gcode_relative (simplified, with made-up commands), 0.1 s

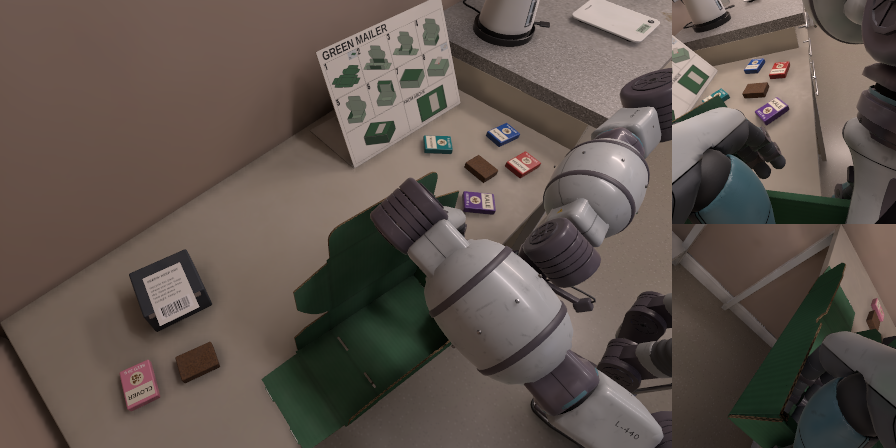R 433 447 837, 36 -29 -89, 23 95 -21, 32, tips 21 31 153, 30 85 154, 6 82 154. L 489 449 927, -26 2 -96, -32 94 11, 99, tips 22 1 153, 30 -118 154, 5 -118 155. Base. Camera 352 897 1628, 40 -43 -81, -72 -69 0

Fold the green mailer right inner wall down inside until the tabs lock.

T1 G91 G1 X-1.1 Y-1.6 Z1.0 A0.0 B0.0 C0.0 S30.5
T2 G91 G1 X0.0 Y0.0 Z0.0 A0.0 B0.0 C0.0 S98.7
